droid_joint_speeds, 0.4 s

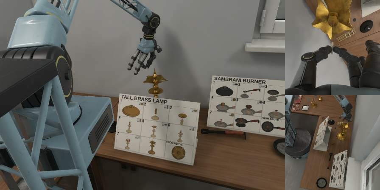R joints -16 61 -40 81 59 55 172, 872 -57 325, 12 17 -98, -80 59 0, 1, tips 0 -13 176, 30 106 170, 0 11 178, -30 106 170. Torso joints 725. Camera -279 -336 805, 83 23 -50, 22 -97 -7

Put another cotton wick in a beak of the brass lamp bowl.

[0.08, 0.07, 0.08, 0.02, 0.09, -0.09, -0.09, 1.00, 0.000, 0.000, 0.000, 0.000, 0.000, 0.000, 0.000, 0.000, 0.000, 0.000, 0.000, 0.000, 0.000]
